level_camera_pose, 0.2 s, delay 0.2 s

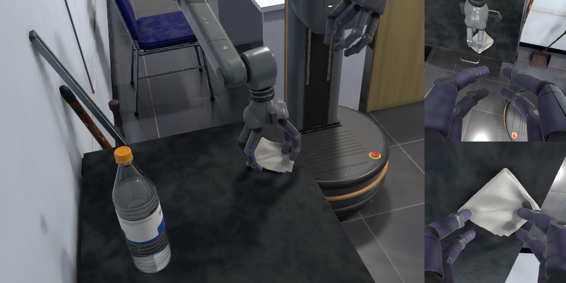R 86 793 920, 9 98 -18, 94 -2 35, 80, tips 22 -51 176, 22 48 176, -22 50 176, -22 -49 176. L 292 577 1119, -53 81 -23, -40 0 92, 23, tips 22 21 176, 22 -21 176, -22 -21 176, -22 21 176. Camera 817, -6 62 79, 100 10 0
R521698480509598482594498535080t500500500i500500500m500500500r500500500 L573644530447581477460500592023t500500500i500500500m500500500r500500500

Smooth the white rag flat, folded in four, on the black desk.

R522699480510598482594497535093t500495500i500507500m500503500r500497500
